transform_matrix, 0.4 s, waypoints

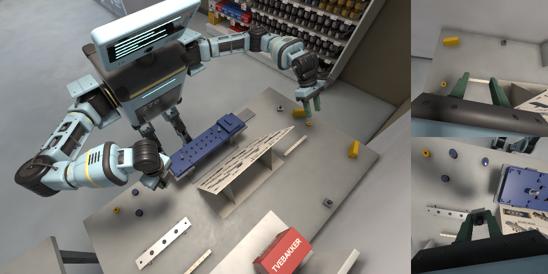R 473 -213 220, 0 0 -100, -39 92 0, 29. L 651 450 250, 57 -4 -82, -9 -100 -1, 46. Base. Camera 798 -219 887, -47 31 -83, 64 77 -7
right matrix: -0.919 -0.394 -0.001 0.473 -0.394 0.919 -0.001 -0.213 0.001 0.000 -1.000 0.220; gripper: 0.029
left matrix: 0.816 -0.088 0.571 0.651 -0.077 -0.996 -0.043 0.450 0.573 -0.009 -0.820 0.250; gripper: 0.046
base: 0.000 0.000 0.000

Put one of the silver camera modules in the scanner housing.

right matrix: -0.995 -0.100 -0.001 0.417 -0.100 0.995 0.005 -0.081 0.001 0.005 -1.000 0.243; gripper: 0.000
left matrix: 0.814 -0.087 0.574 0.651 -0.077 -0.996 -0.043 0.450 0.575 -0.009 -0.818 0.251
